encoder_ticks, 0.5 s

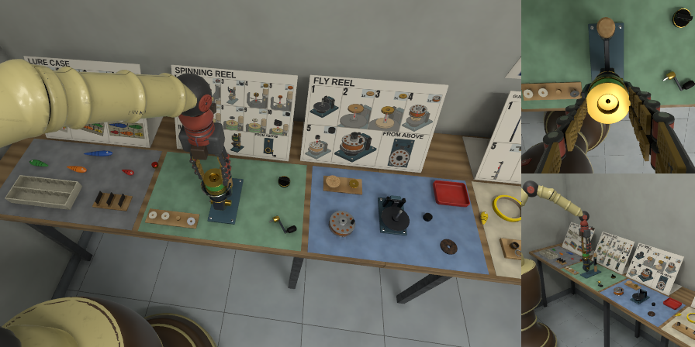R joints 46 6 33 87 -1 54 151, 418 -403 230, -1 -1 -100, -28 -96 1, 55. Torso joints 160. Base. Camera -58 -470 932, 54 -7 -84, -17 -99 -2
2570,2117,2424,3035,2040,2662,3766,55,160,0,0,2048

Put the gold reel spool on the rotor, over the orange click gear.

2570,2123,2430,3036,2040,2650,3767,46,160,0,0,2048
